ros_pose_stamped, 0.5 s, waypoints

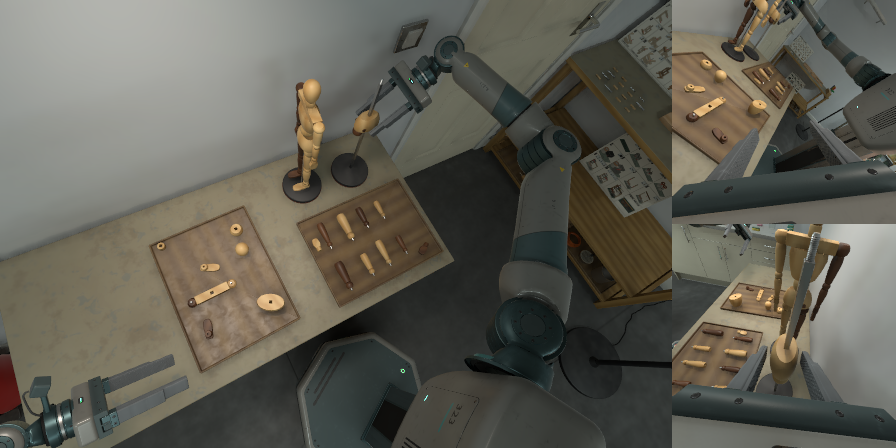R 567 -599 274, 37 68 -63, 88 -47 1, 61. L 579 163 235, -49 -78 -39, -65 2 76, 94. Base. Camera 415 5 1028, 8 -37 -93, -84 -53 14
right_pose: {position: {x: 0.5672, y: -0.5993, z: 0.2745}, orientation: {x: -0.772, y: -0.469, z: -0.371, w: 0.216}}
right_gripper: {position: 0.0614}
left_pose: {position: {x: 0.5792, y: 0.1635, z: 0.2345}, orientation: {x: 0.698, y: -0.455, z: 0.011, w: 0.552}}
left_gripper: {position: 0.0938}
base: {forward: 0.0000, left: 0.0000, turn_left: 0.000}

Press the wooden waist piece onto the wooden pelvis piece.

right_pose: {position: {x: 0.5561, y: -0.6156, z: 0.2930}, orientation: {x: -0.776, y: -0.465, z: -0.366, w: 0.217}}
left_pose: {position: {x: 0.5791, y: 0.1638, z: 0.2346}, orientation: {x: 0.698, y: -0.455, z: 0.011, w: 0.552}}
